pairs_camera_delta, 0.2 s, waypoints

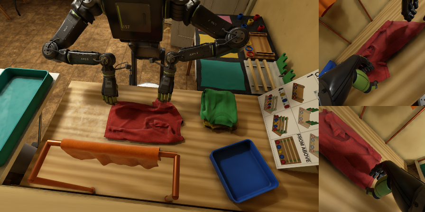R -245 -41 905, -1 51 86, -1 86 -51, 35, tips 15 22 124, 21 72 125, 4 72 125, -13 73 122, -27 75 110. L 19 -57 911, 0 52 85, 30 -81 50, 36, tips 15 -22 124, 21 -72 125, 4 -72 125, -13 -73 121, -27 -75 109. Base. Camera 812, 0 -52 -86

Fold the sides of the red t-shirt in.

R: position x=+0 y=+2 z=+6 grip=+1 thumb thumb_x=+0 thumb_y=+0 thumb_z=+0 index index_x=+0 index_y=+0 index_z=+0 middle middle_x=+0 middle_y=-1 middle_z=+0 ring ring_x=+0 ring_y=-1 ring_z=+0 little little_x=+0 little_y=+0 little_z=+0 | L: position x=+1 y=+3 z=+5 grip=-1 thumb thumb_x=+0 thumb_y=+0 thumb_z=+0 index index_x=+0 index_y=+0 index_z=+0 middle middle_x=+0 middle_y=+0 middle_z=+0 ring ring_x=+0 ring_y=+0 ring_z=+0 little little_x=+0 little_y=+0 little_z=+0 | base forward=+0 left=+0 turn_left=+0.0
